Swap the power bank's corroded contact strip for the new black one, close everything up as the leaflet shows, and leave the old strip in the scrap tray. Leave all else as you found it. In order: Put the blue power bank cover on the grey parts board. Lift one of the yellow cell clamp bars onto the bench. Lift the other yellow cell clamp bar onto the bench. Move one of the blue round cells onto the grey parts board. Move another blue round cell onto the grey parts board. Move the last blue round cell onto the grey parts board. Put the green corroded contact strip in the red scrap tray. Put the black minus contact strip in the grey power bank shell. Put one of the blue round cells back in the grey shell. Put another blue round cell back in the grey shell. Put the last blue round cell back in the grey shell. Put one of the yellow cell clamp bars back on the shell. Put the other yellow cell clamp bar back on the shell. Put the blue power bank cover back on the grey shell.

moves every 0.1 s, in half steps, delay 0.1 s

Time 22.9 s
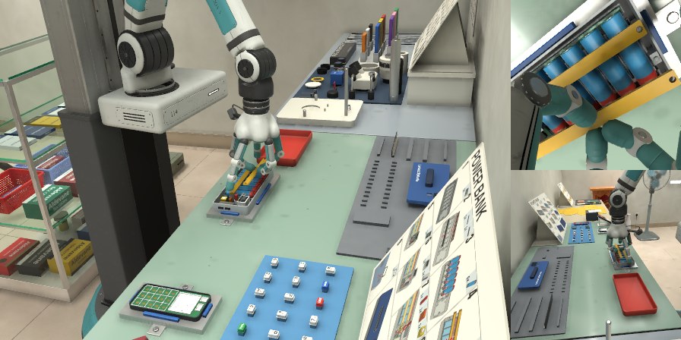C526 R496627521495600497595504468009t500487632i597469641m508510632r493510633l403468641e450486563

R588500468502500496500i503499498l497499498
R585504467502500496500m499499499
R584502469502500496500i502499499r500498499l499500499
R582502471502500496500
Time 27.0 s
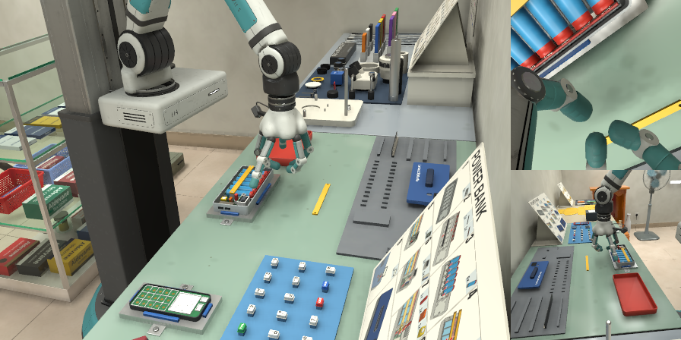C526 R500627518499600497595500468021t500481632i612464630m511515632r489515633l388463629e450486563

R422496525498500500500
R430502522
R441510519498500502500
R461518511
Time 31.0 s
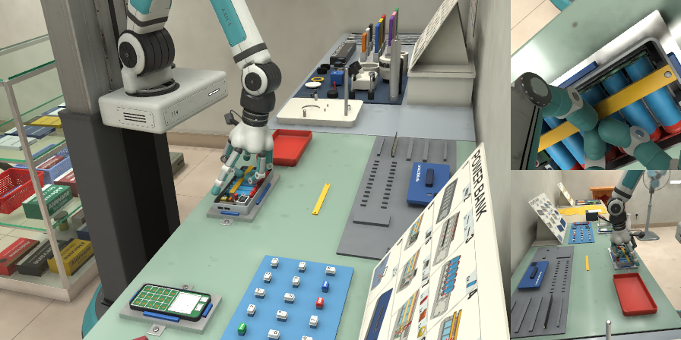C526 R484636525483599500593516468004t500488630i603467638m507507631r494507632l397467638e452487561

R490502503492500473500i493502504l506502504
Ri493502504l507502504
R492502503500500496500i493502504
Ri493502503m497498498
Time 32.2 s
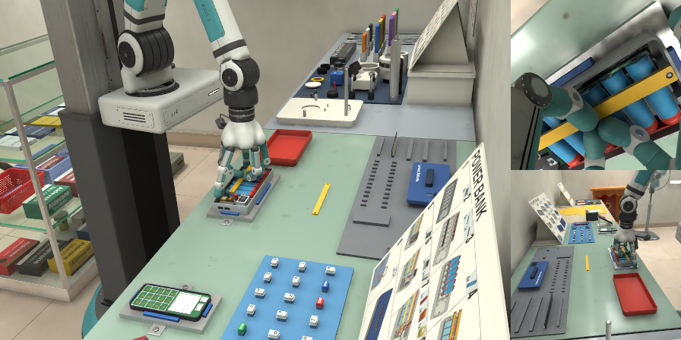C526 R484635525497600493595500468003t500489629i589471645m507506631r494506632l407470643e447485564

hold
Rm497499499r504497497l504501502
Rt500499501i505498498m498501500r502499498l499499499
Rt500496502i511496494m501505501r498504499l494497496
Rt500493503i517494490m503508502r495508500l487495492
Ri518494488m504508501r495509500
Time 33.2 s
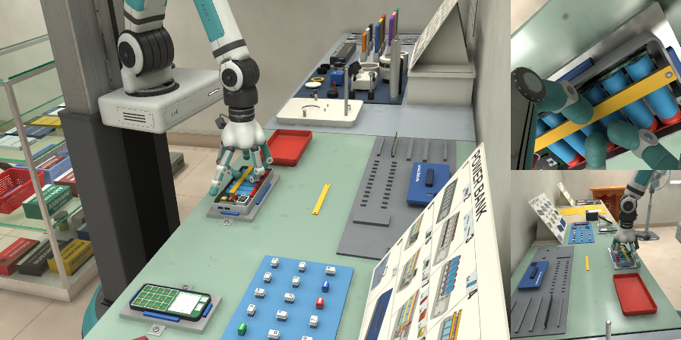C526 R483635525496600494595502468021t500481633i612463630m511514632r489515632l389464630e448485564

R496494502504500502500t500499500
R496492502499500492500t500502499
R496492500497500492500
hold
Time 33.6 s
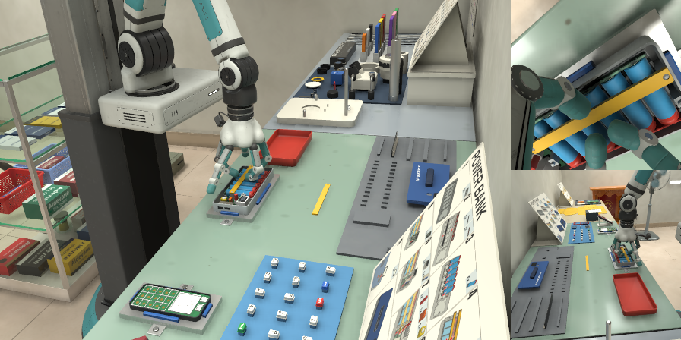C526 R483634525498600495595500468021t500481633i612463629m511514632r489515632l387464629e446484565

R498498500
hold
hold
R500502500
R500506500
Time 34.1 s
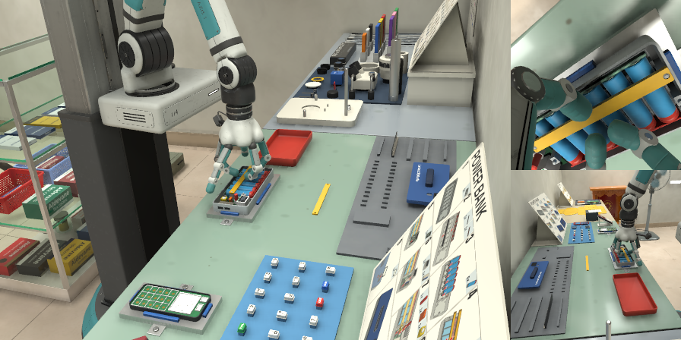C526 R483634525498600495595500468021t500481632i612463629m511514632r489515632l387464629e446484565

R500510500
R498516500
R498512500
R498506500m500500501
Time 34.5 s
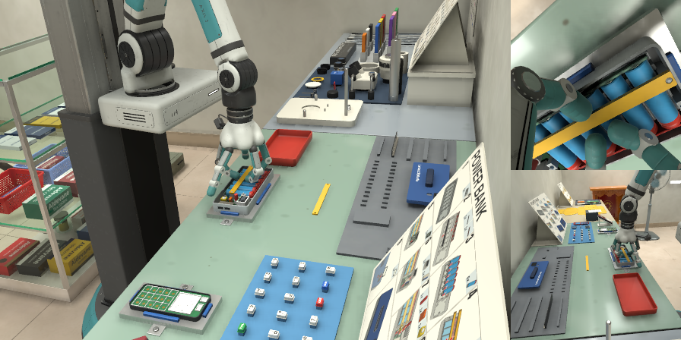C526 R483636525498600495595500468020t500482631i612463629m511514631r489515632l387464629e448485563

Rt500503501m498497501r502497500
hold
R498504500503500510500t500503501r503497500
R498504500508500519500t500498501m498497501r503496500
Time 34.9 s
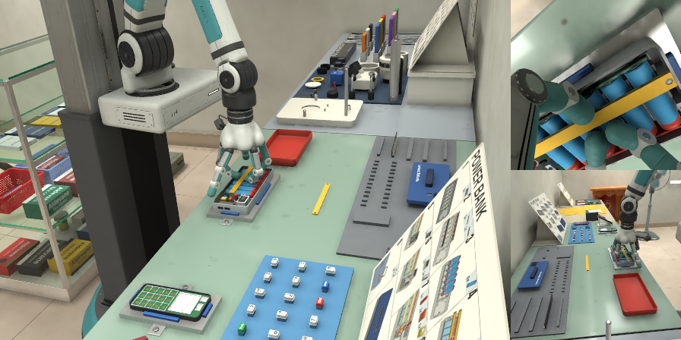C526 R483636526494600496595505468014t500484632i612463629m509512631r491512632l387464629e448486563

R500504500508500525500
R500502500508500527500m498498501r502496500
R498500498508502521500m498499502r503496500
R496498498505502514500m498499502
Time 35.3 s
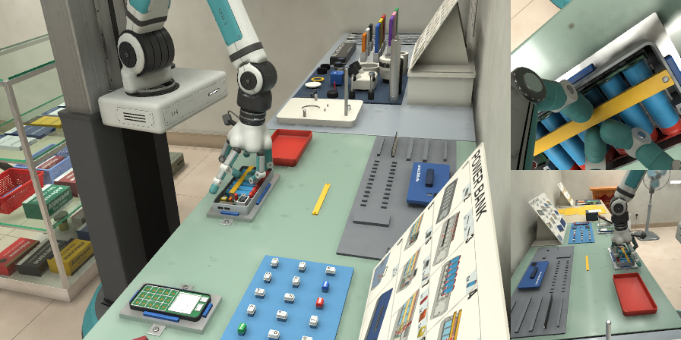C526 R484636525478597502592522468010t500482632i612463629m507508631r493508633l387464629e455489560

R494500501503500508500m498499502r503496500
Rt500501500m500502501r501499499
R494502501t500503498i498501502m499500499r502498497l501500501
Rt500505497i494502505m498499498r503497495l503501503
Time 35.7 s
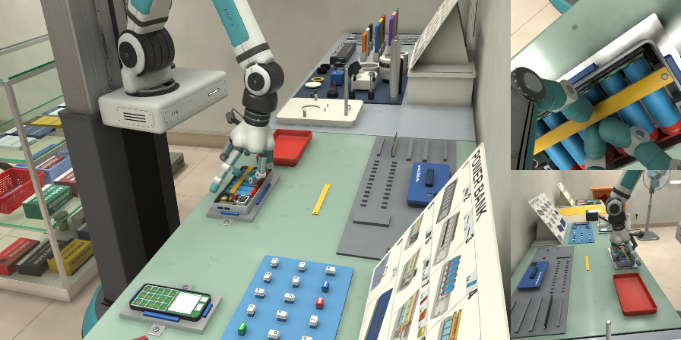C526 R484636525476597503592524468009t500483632i612463630m507508631r494508633l387464629e456489559

Rm498498498r504496495l505501505
Rt500503498i494502505m497498498r504495496l506502505
R494500502500500500500i494502505l506502505
R492500503497500488500t500501500i494502505m497498499l506502505
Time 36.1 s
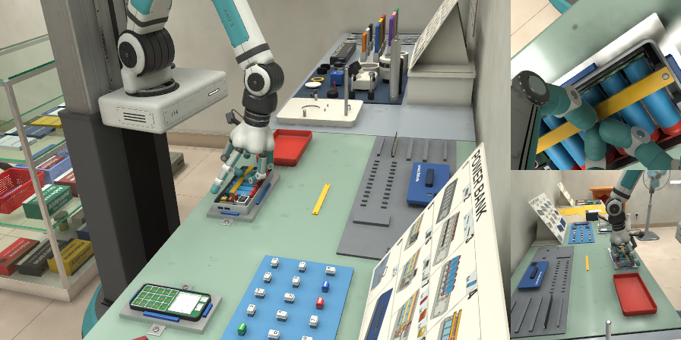C526 R484636525477597502592522468005t500487629i605466636m507507630r494507632l394466635e456489559

R490502503492500477500i494502504l506502504
R490502503490500473500i494502504l506502504
R490502505490500473500i494502504l506502504
R492500503494500482500i493502504l507502504
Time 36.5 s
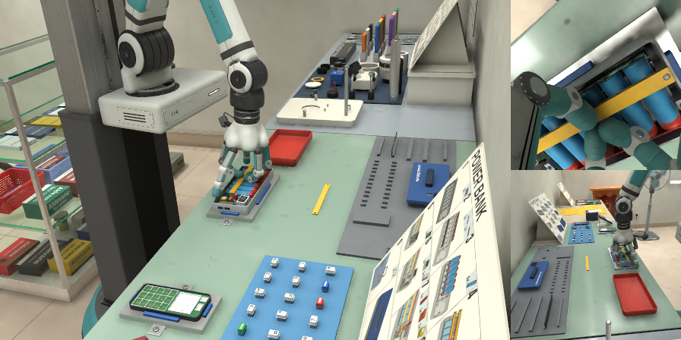C526 R484636525495600495595503467005t500488629i598468640m507508631r494507632l400468639e448486563

Rl507502504
R494502502500500498500t500501500m497497498r504495496
Ri496501502l507502504
hold
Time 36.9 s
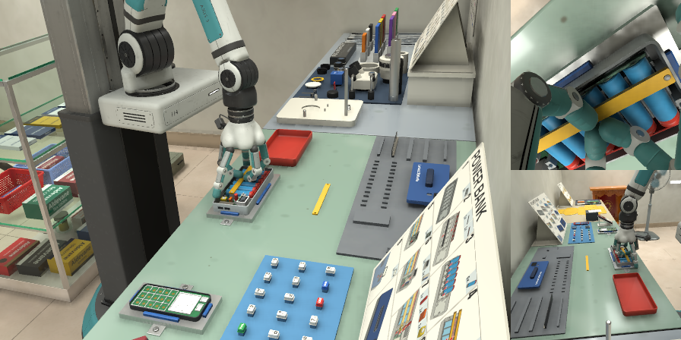C526 R484636525498600494595499468004t500489629i593470643m507507631r495507633l402468640e447485564

R498498500500500500500i497501501
Ri498501501r504495496
Rt500501500m496497498l506502503
Rl506502503
R498498500500500500500i499500500
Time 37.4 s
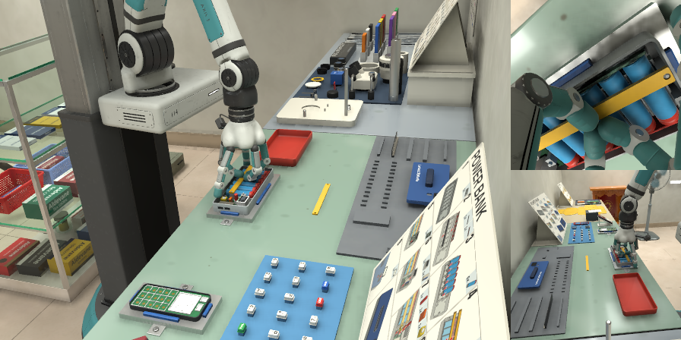C526 R484636525498600493595500468002t500489629i590471645m507506631r495506633l405469642e447485564

Rr504495496
Rt500501500l504501502
Rr505496496
Rm496498498
Rt500500501i503499499m496499498r504497497l500500501
Rt500496502i511497494m500503500r500502499l495498497
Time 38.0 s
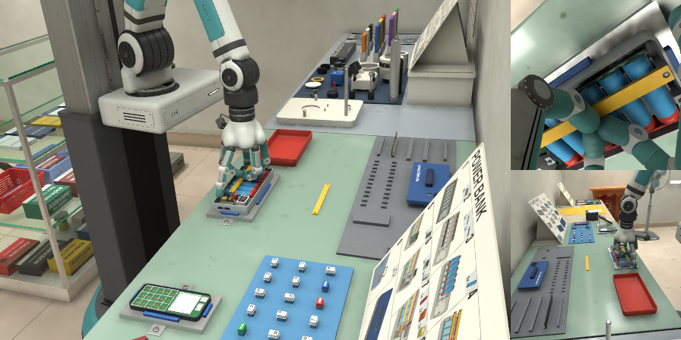C526 R484635525498600493595500468001t500491629i589471645m507505632r495505633l408471644e447485564

Rt500492503i519494488m503508501r496508500l489496494
Rt500491503i517495489m504510501r495510500l482494488
Rt500492503i512496491l483494488
Rt500494503i508497493
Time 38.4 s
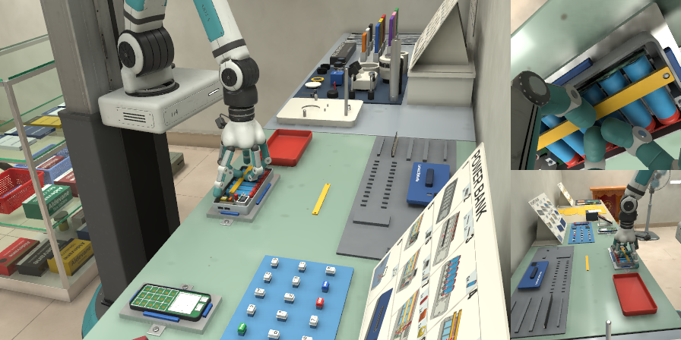C526 R484635525498600493595500468016t500484631i607465634m510513632r491513632l392465634e447485564

Rl495498495
Rt500496502i504499497
R496500500502500502500t500496503
R494496502505500508500t500501500l497499497
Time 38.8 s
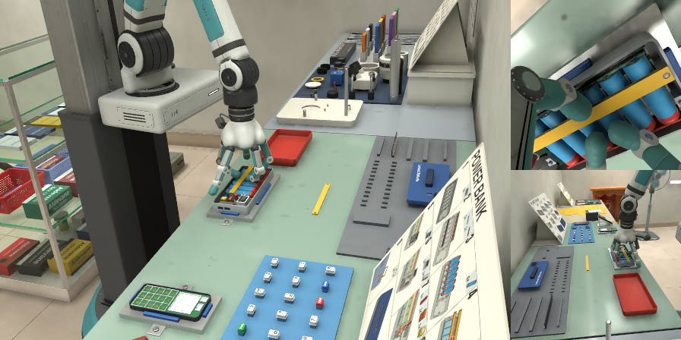C526 R484635525498600494595500468022t500480633i613463629m511515632r489515633l390464632e447485564

R494492502504500506500
R496492500500500496500
R498494500497500492500
R498496500l497499497
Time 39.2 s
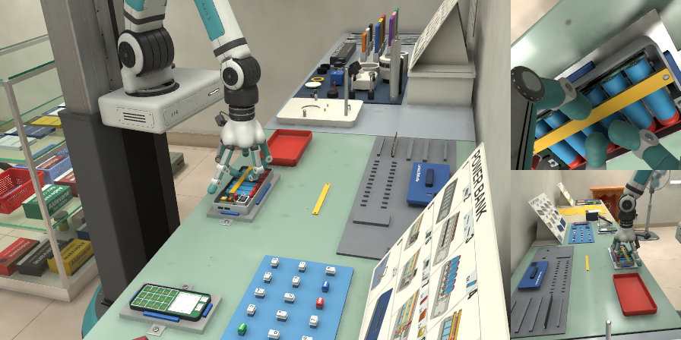C526 R483634526498600495595500468021t500481633i613463629m511515632r489515633l389464631e446484565

hold
hold
R498502500
R500506500
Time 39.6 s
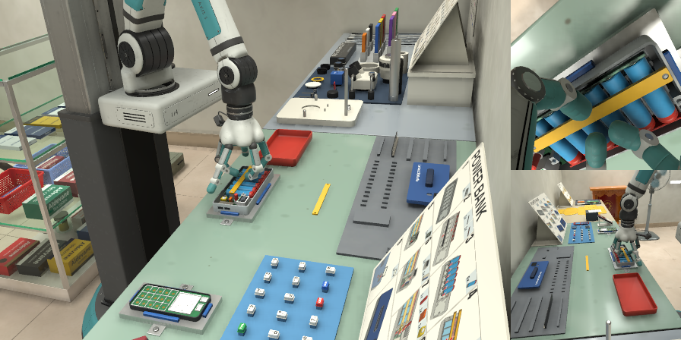C526 R483634526498600495595500468021t500481633i613463629m511515632r489515633l388464630e446484565

R500510500
R500510498
R498506500
R498502500
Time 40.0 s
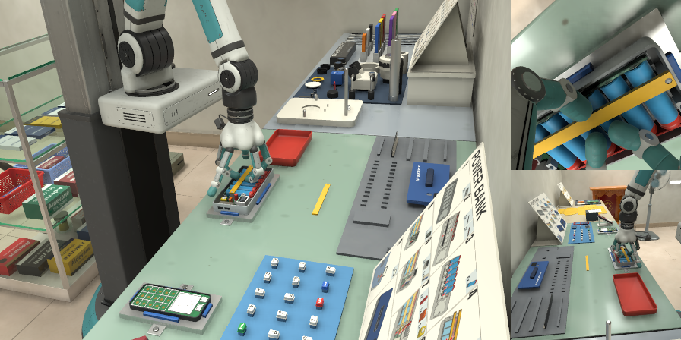C526 R483636526498600495595500468021t500482632i613463629m511515632r489515633l388464630e447485563

hold
Rt500501501m500499501r501498500l499500499
Rt500504501m498496501r503496500
R498502500502500500500
R500502500505500510500t500505500m497496500r503496499l498499498
R500500498508500521500t500499500m497496500r503495499
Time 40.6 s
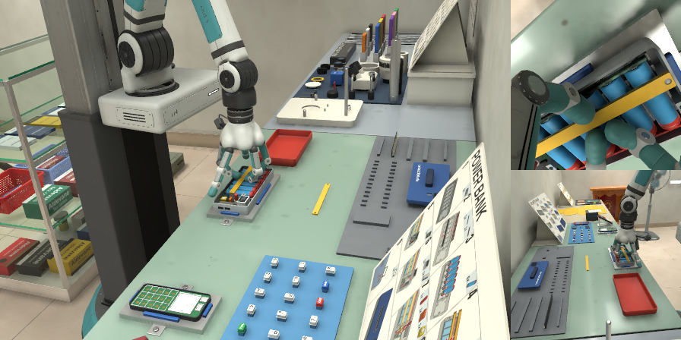C526 R483636526493600497594506468011t500486633i613463629m508511632r492511633l389464631e448486563

R500500498508500525500t500499500m497496500r503496500
R500502498508500525500t500501499m500501500r500499500
R498502498506500520500t500504498i499500501m499500499r501499498l500500499
R496500498505500512500t500506497i496501503m498499499r502498497l503501502
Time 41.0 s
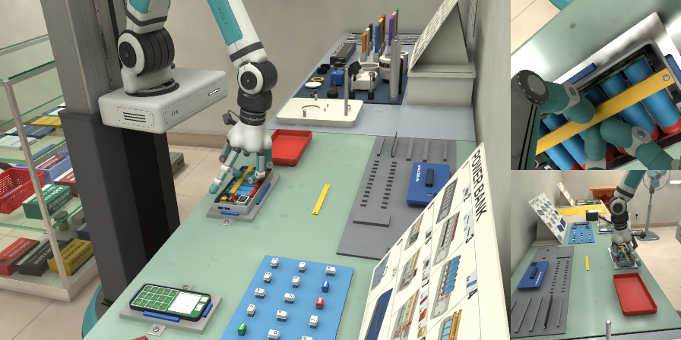C526 R483636525477597502592522468009t500485633i613464629m507509631r493509633l389464631e455489560

R496500500502500506500t500507496i494502506l505502505
Rt500507495i494502505m498498499r502497497l505502504
Rt500507494i494502505r503496496l504501503
Rt500508494i494502505m498497498r503495496l504501503
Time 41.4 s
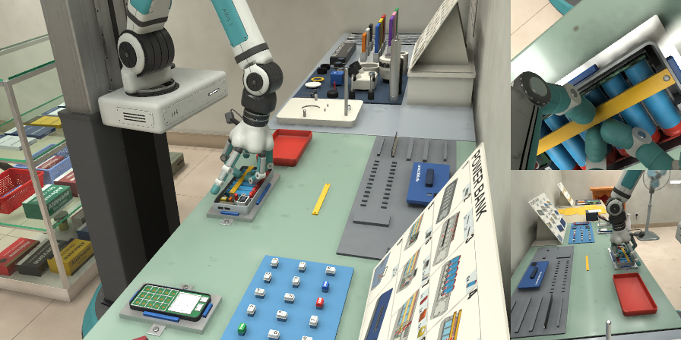C526 R483636526476597503592523469009t500485634i606466635m507509631r493509632l395466636e455489559

R496500498500500500500i494502505l506502504
R496502498495500488500i494502504m498497499l506502504
R494504501490500477500
R494504501489500471500l506502503
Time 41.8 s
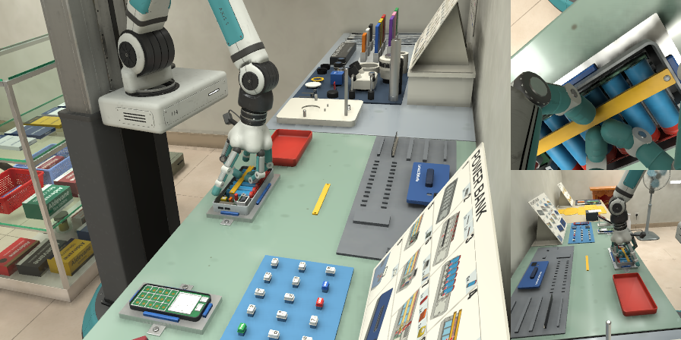C526 R483636525485599499594514468009t500486633i599468640m507510631r494510632l401468640e452487561

R494504501492500473500i496501502l505502503
R496504500494500482500i495502503l505502503
Ri494502503m498495497l506502503
hold
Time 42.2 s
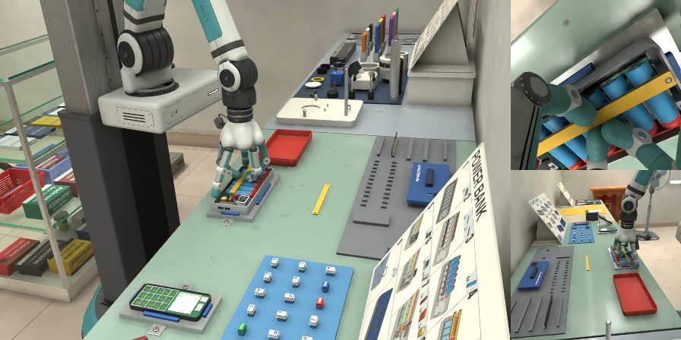C526 R483636525498600495594500467009t500487632i594469643m507511632r494511633l403468641e447485564

Rt500506496i496501502
R498500500500500500500i496501502l507502504
hold
hold
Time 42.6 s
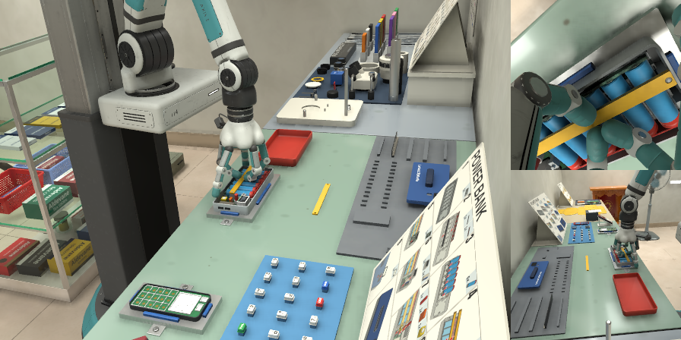C526 R483636525497600494594500467009t500487632i589471645m507511632r494511633l405469642e447485564

hold
R498498500500500500500
hold
hold
hold
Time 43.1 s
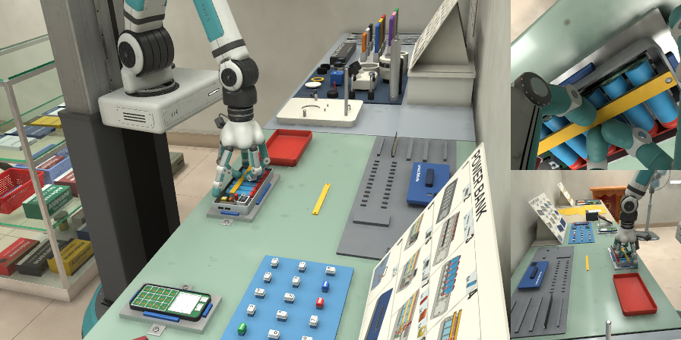C526 R483635525497600493594501467009t500487633i589471645m507511632r494511633l406469642e447485564

Rr502493495l503501501
Rt500503498m499497498r501497497l502501501
Rt500499500m500501500r500501500l499500500
Rl500500501
Rm501501500r499501500l501500500
Rt500498500m501501500r499501500l501500500
Rt500498500m501502500r499502500l499500499
Rt500496500m502504500r498504500l501500500
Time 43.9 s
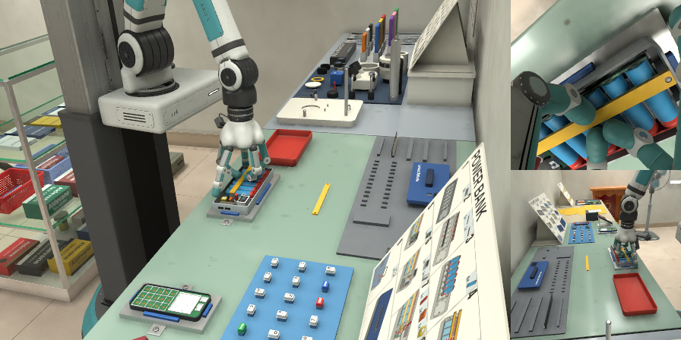C526 R483635525497600493594501467012t500485633i589471645m508512632r493512633l405468642e447485564

Rm502503500r498503500
hold
Rl501501501
R500498500502500502500l502501502
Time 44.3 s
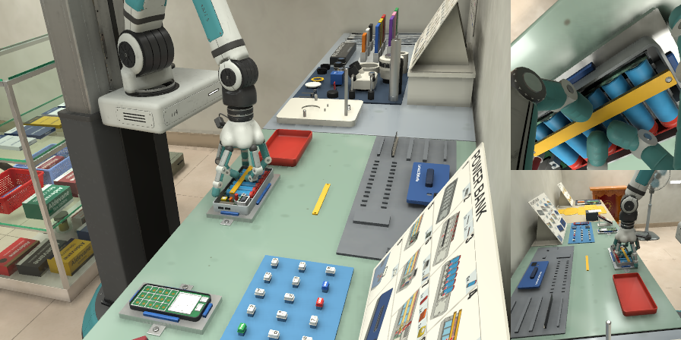C526 R483635525497600494594501467019t500482633i589471645m510515632r491515633l406468642e447485564

R500496500506500505500
R500494500
R498492498500500496500
R496492500497498492500l501501500
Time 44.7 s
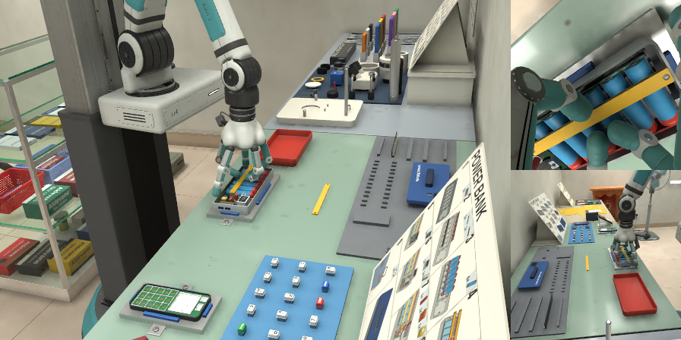C526 R483635525495600496594503467020t500482633i589471645m510515633r491515633l407469644e447485564

R496496500i508497496r499501500l493498496
Ri513496492l488497493
Ri513496492r499500499l485495489
Ri513496491l487496490
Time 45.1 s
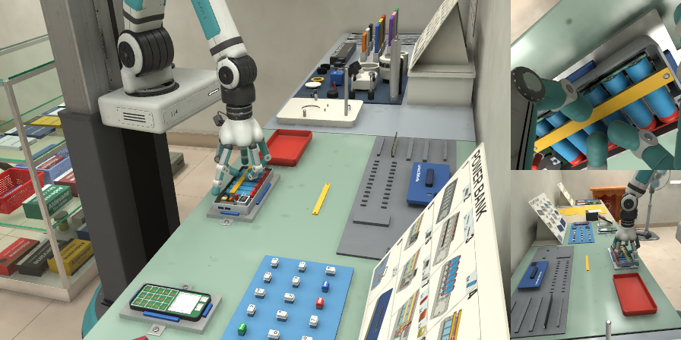C526 R483634525498600495595500468020t500482633i599468640m510515633r490515633l397467638e446484565

R498500500i511496492l492498494
R498502500i509497493l494498495
R498506500i506498495
R500510500l498499498
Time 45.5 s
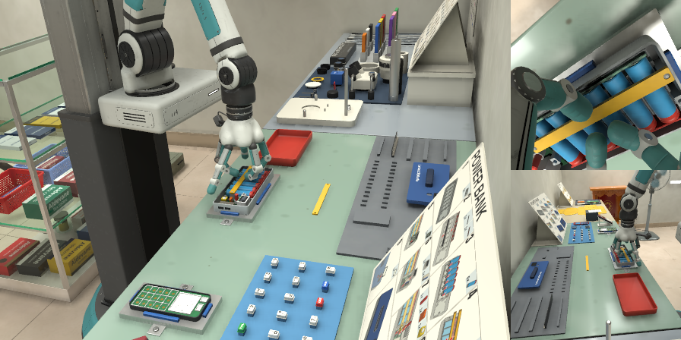C526 R483635525498600495595500468020t500482633i611464631m510515633r490515632l388464630e446485564

R500510500i502499498
Ri501500499
hold
Rt500502500m499499500r501498500
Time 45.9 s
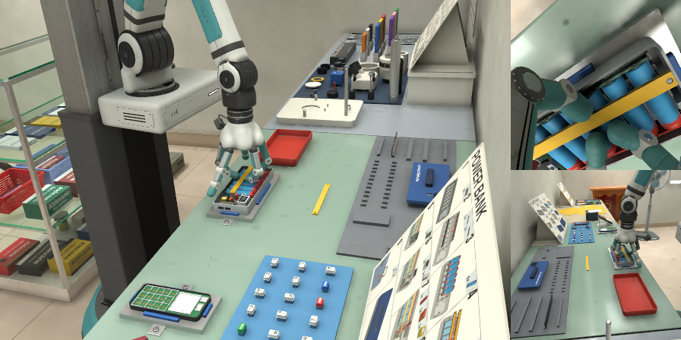C526 R483636525498600495595500468020t500482632i613463629m510515632r490515632l388463630e447485563

Rt500505500m498496500r502496500
hold
R498496500t500504500m498496500r503496500
R498494498t500499500m497496500r503496500
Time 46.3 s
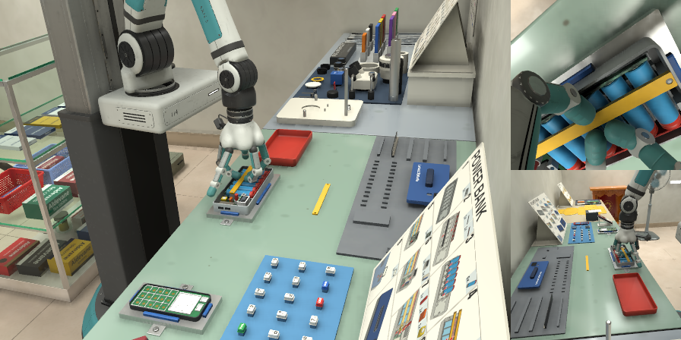C526 R483636526498600495595500468011t500486633i613463629m508511632r492511633l388463630e447485563

R500494498r503496500
R500494498500500502500t500501499m499500499r500499499
Rt500504498i496501504m499499498r501499497l502501502
R498496500i494502505l504502504
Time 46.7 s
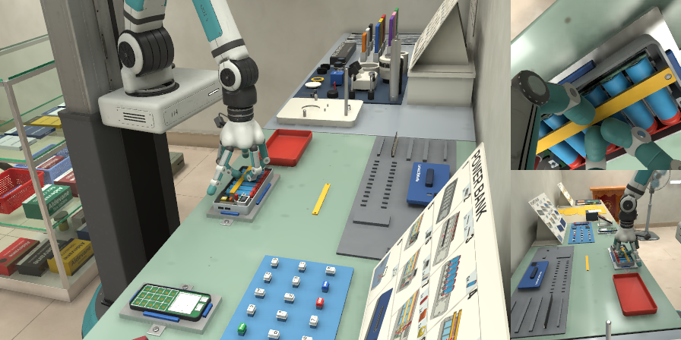C526 R483635525497600495595501468009t500487632i612464630m507510632r493509632l388463630e447485564

Rt500500501i500500499m499499501r501499500l499500499
Rt500502502m498497501r502497501
Rt500503502m497497501
Rt500504501i503499498m497496500r503496500
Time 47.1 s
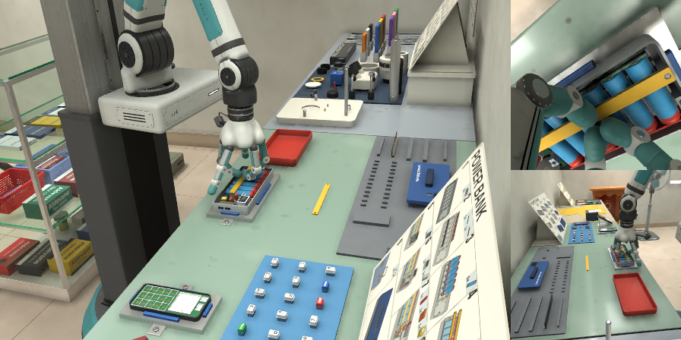C526 R483635525497600495595501468003t500490633i612464629m507507633r493507633l389464631e447485564

R498498500502500502500t500505500m495495501r505496501
R500492500502500506500t500502500m497498500r503498500
R506482498502500506500t500503498i497501503m496498497r504498497l499500499
R519468492502500504500t500504497i495502504m496497496r505497496l502500502
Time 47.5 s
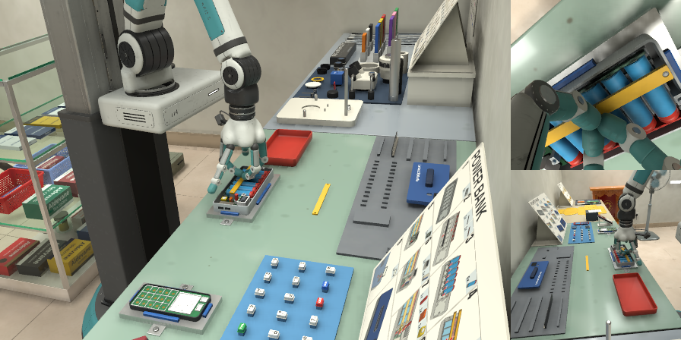C526 R484633525494600497595505468000t500492633i613463629m506505635r493505635l389464631e447485564

R541462483502500504500i494502505l503501503
R570478474504502504500t500503498i495502504l503501503
R590494468504502502500i494502505r504498497
R595498466504500502500i494502504
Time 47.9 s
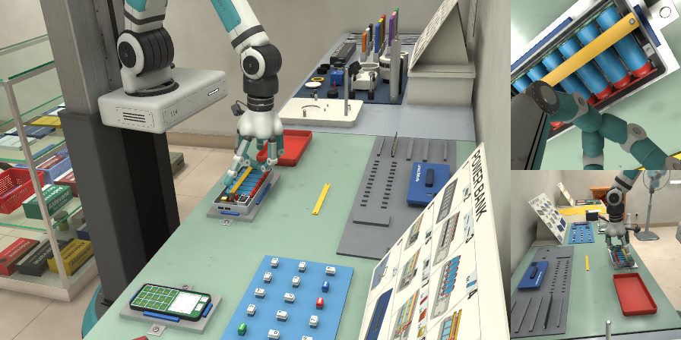C526 R498628520491600499594508467000t500493633i607466634m506505634r494505634l393465634e453487562

R591502466504500502500i495502504l501500501
R580518471504500502500i497501502
R560534477504500502500
R531548489
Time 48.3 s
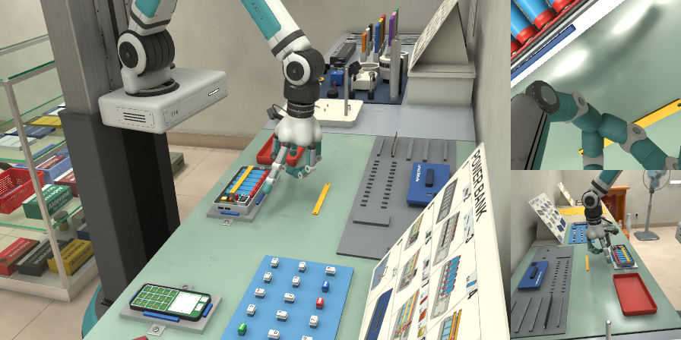C526 R517633513489599503594512468000t500493633i602467638m506505634r494505634l394465635e466497554

R508552497502500500500
R498544500
R498532500
R498518500
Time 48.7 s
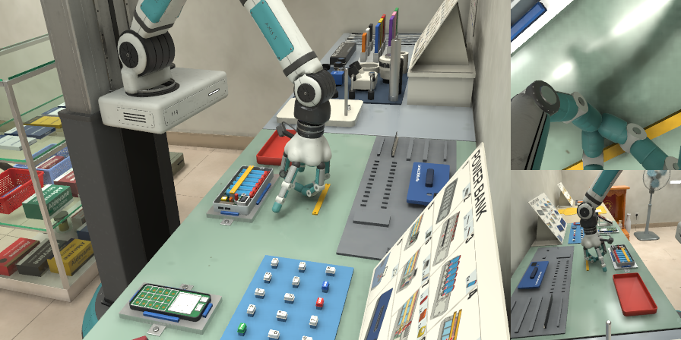C526 R518642514488599504594512468000t500493633i601467638m506505634r494505634l394465635e471502550

R498508500
hold
R498500500t500502498m496498497r504499497
Rt500498499i504498497m499502498r502502498l498499498
Rt500492500i509497493m502507499r498507499l496499496
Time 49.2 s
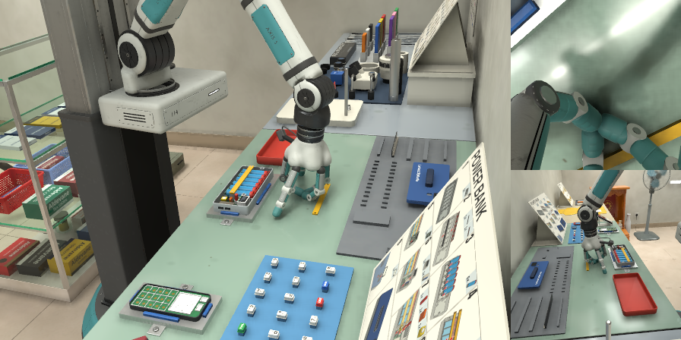C526 R518643513489599504594512468001t500492632i603467637m507506633r493505633l394465635e472503550

Rt500489500i510497492m505510499r496510499l493498494
Ri508497493l492498493
hold
Rt500498500l497499497
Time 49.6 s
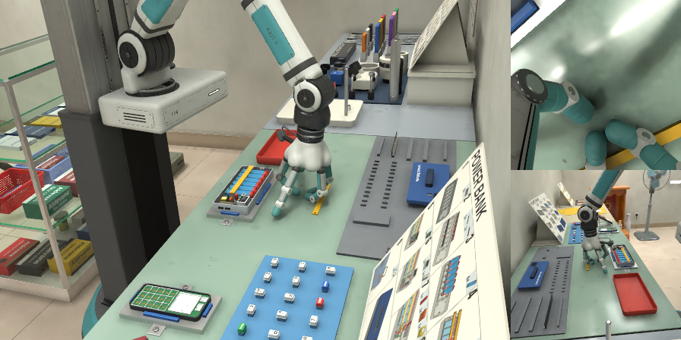C526 R518643513489599504594512468019t500482632i612463630m511514632r490514632l387464629e472503550

hold
hold
Rm500501500
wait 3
R498492500
R496486498
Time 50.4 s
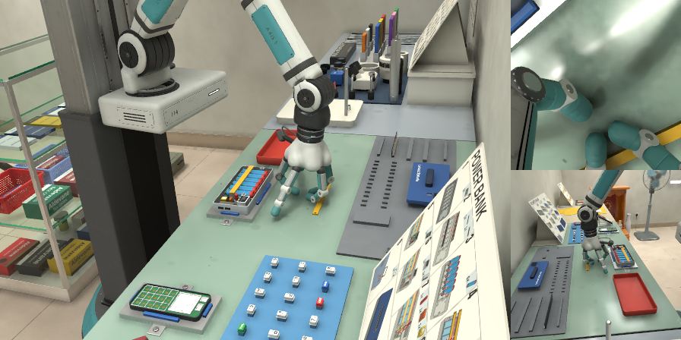C526 R518643513489599504594512468020t500482632i612463629m511515632r489515632l387464629e472502550

R496474498
R498464498
R496450502
R489442509498500498500
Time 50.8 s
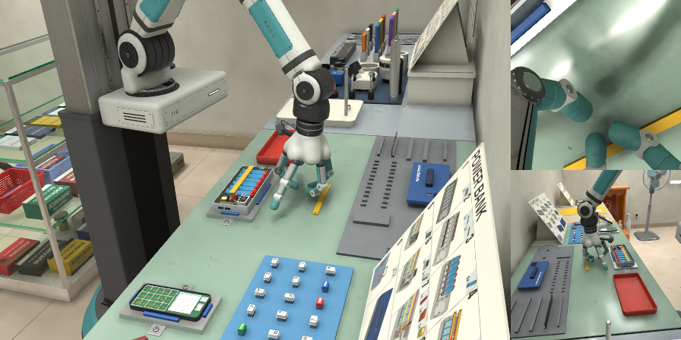C526 R517635513489599503594512468021t500482632i612463629m511515632r489515633l387464629e468498553

R463450517496500494500
R436466523496500494500
R420480525496500494500
R414492527496500494500
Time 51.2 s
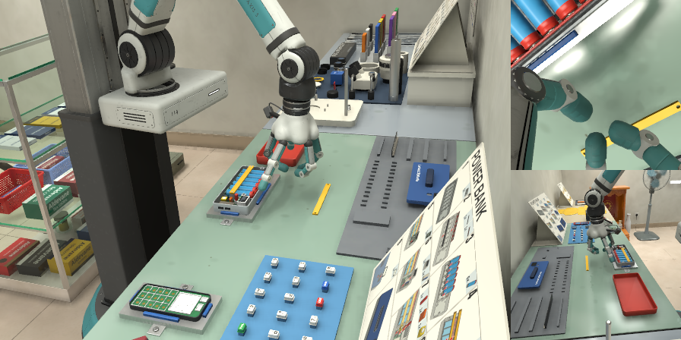C526 R505627518493600500594506467021t500482632i612463629m511515632r489515633l387464629e456489560

R414498529496500496500
R420500529496500496500
R432506524496498496500
R445516519
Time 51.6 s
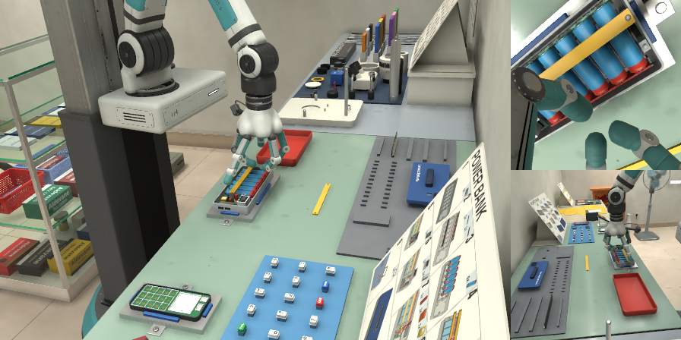C526 R490627523497600497595502468021t500482632i612463629m511515632r489515633l387464629e444484567

R465524511498500498500
R482526506
R492516503
R498504500
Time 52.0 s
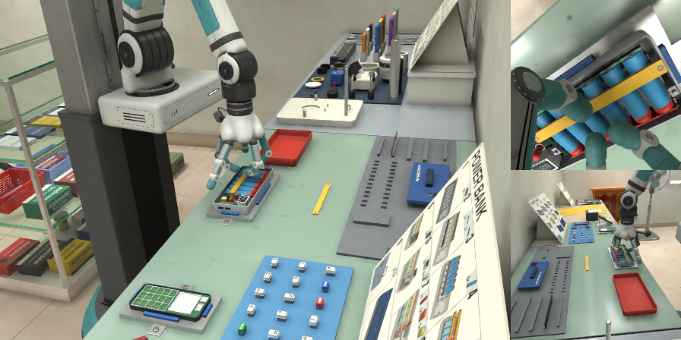C526 R483633525498600495595500468021t500482632i612463629m511515632r489515633l387464629e445484565

R498500500
hold
hold
R498506496
R498512494
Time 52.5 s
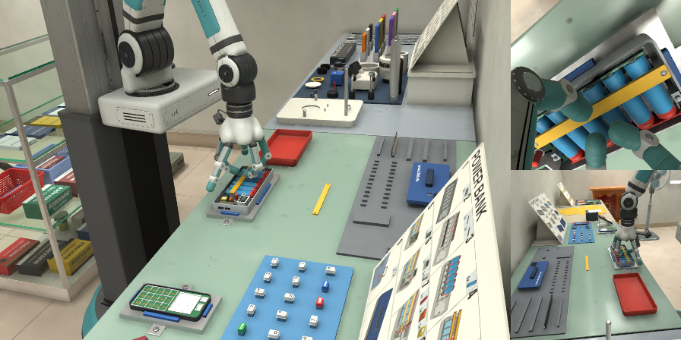C526 R483633525498600495595500468021t500482632i612463629m511515632r489515633l387464629e445484565

R498514496
R498514498
hold
R498502500m500500501
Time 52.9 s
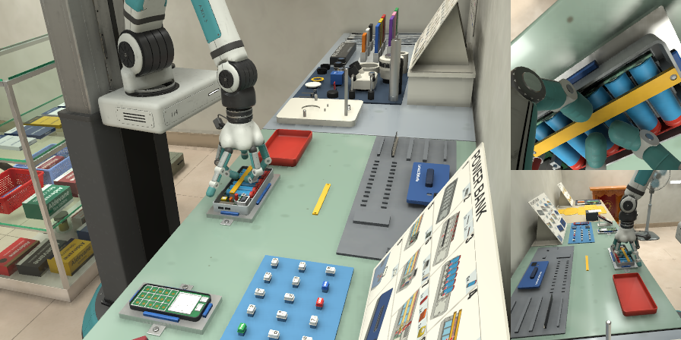C526 R483636525498600495595500468020t500482632i612463629m511515631r489514632l387464629e447485563

hold
Rt500503500m499498501r502498500
Rt500505500m498497501r503496500
hold
Rm498497501r503496500
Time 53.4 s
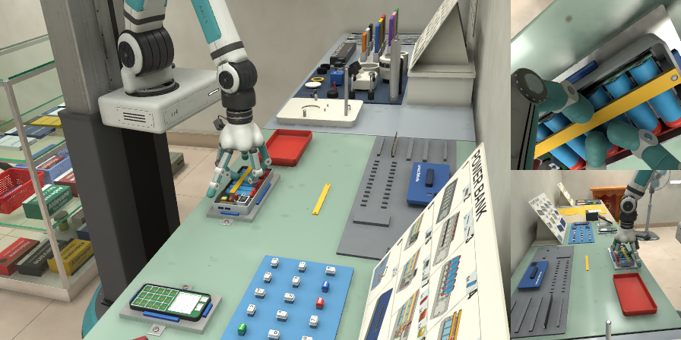C526 R483636525498600495595500468015t500485633i612463629m509513632r491512632l387464629e447485563

Rt500499500m498497501r503496500
Rm498497501r503496500
Rm498497501r499500500
Rm499499501
